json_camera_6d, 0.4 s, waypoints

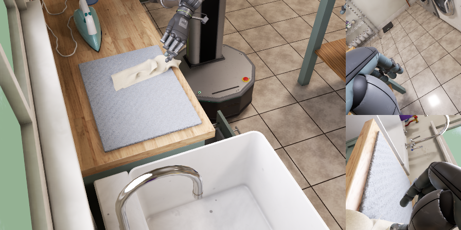R -20 -235 1488, -53 73 44, 7 55 -83, 19, tips 18 30 148, 18 81 149, 7 52 88, -12 48 79, -25 47 71. L 731 -387 1518, 3 68 74, -34 -68 64, 114, tips 18 13 147, 25 -124 148, 5 -124 149, -15 -125 145, -33 -123 122. Camera 1879, -3 -68 -73
{"right": {"position": [-0.020, -0.235, 1.488], "rotation": [0.844, 0.412, 0.345, 0.071, 0.551, -0.831], "gripper": 0.019, "thumb": [0.018, 0.030, 0.148], "index": [0.018, 0.081, 0.149], "middle": [0.007, 0.052, 0.088], "ring": [-0.012, 0.048, 0.079], "little": [-0.025, 0.047, 0.071]}, "left": {"position": [0.731, -0.387, 1.518], "rotation": [-0.939, 0.271, -0.212, -0.343, -0.684, 0.643], "gripper": 0.114, "thumb": [0.018, 0.013, 0.147], "index": [0.025, -0.124, 0.148], "middle": [0.005, -0.124, 0.149], "ring": [-0.015, -0.125, 0.145], "little": [-0.033, -0.123, 0.122]}}

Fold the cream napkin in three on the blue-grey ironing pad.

{"right": {"position": [-0.025, -0.230, 1.498], "rotation": [0.770, 0.062, 0.635, 0.448, 0.657, -0.607], "gripper": 0.019, "thumb": [0.018, 0.030, 0.148], "index": [0.018, 0.082, 0.149], "middle": [0.007, 0.051, 0.088], "ring": [-0.011, 0.047, 0.079], "little": [-0.025, 0.047, 0.071]}, "left": {"position": [0.730, -0.387, 1.518], "rotation": [-0.939, 0.272, -0.212, -0.343, -0.684, 0.644], "gripper": 0.114, "thumb": [0.018, 0.013, 0.147], "index": [0.025, -0.124, 0.148], "middle": [0.005, -0.124, 0.149], "ring": [-0.015, -0.125, 0.145], "little": [-0.033, -0.123, 0.122]}}
